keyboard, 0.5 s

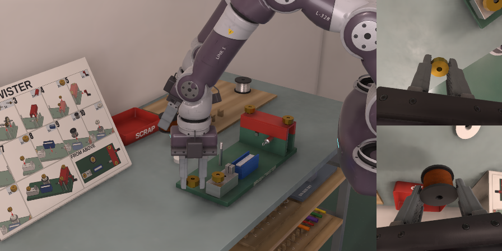R -46 703 1533, -41 90 10, -24 0 -97, 56. L 20 683 1170, 0 100 -1, 100 0 5, 28. Base. Camera 790, 1 43 90, 100 -2 0

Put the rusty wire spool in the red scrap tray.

R> a22 f2 w27 e14 x10 L> x10
